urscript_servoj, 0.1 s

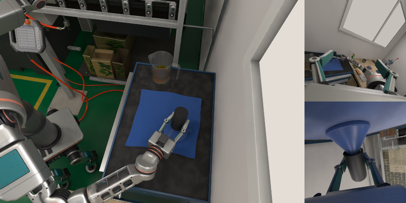R joints 2 62 5 85 -59 35 102, 660 -581 96, 92 36 -13, -37 93 0, 58. L joints 83 15 -26 127 -125 82 22, 353 -50 531, 20 -98 -7, -95 -21 25, 144. Torso joints 335. Camera 335 -862 949, 28 43 -86, 83 -56 -1
servoj([0.0357, 1.0795, 0.0798, 1.4852, -1.0373, 0.6079, 1.7766]) # right
rq_move(153) # right
servoj([1.4466, 0.2695, -0.4456, 2.2165, -2.1838, 1.4398, 0.3816]) # left
rq_move(0) # left
set_torso([0.335])

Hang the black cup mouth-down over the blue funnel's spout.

servoj([0.0356, 1.0805, 0.0796, 1.4855, -1.0374, 0.6072, 1.7777]) # right
rq_move(170) # right
